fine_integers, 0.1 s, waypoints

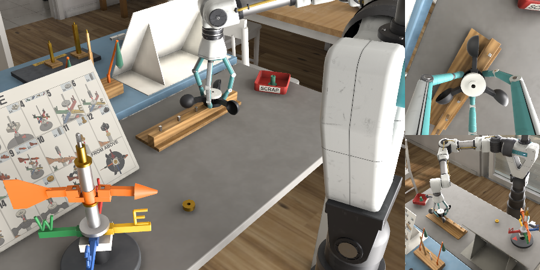R 553 -406 791, 0 0 -100, -99 15 1, 49, tips 0 -30 199, 28 17 199, -27 15 199. Base. Camera -71 625 1462, 45 -70 -55, -84 -54 0
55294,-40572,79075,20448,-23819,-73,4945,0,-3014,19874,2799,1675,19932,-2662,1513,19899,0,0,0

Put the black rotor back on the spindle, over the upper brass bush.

55294,-40572,80575,20449,-23819,-71,3445,0,-1945,19665,1256,654,19530,-1161,715,19490,87,-80,2
